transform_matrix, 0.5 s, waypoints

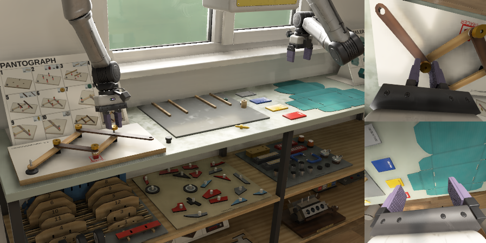R 165 -447 189, 0 0 -100, 0 -100 0, 94. L 44 508 81, -28 0 -96, 1 100 0, 24. Base. Camera -1130 929 600, 80 -47 -38, -50 -87 2
right matrix: 1.000 0.002 -0.003 0.165 0.002 -1.000 0.001 -0.447 -0.003 -0.001 -1.000 0.189; gripper: 0.094
left matrix: -0.959 0.007 -0.283 0.044 0.007 1.000 0.003 0.508 0.283 0.001 -0.959 0.081; gripper: 0.024
base: 0.000 0.000 0.000

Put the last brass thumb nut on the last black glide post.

left matrix: -0.959 0.007 -0.282 0.045 0.007 1.000 0.004 0.509 0.282 0.002 -0.959 0.072; gripper: 0.000
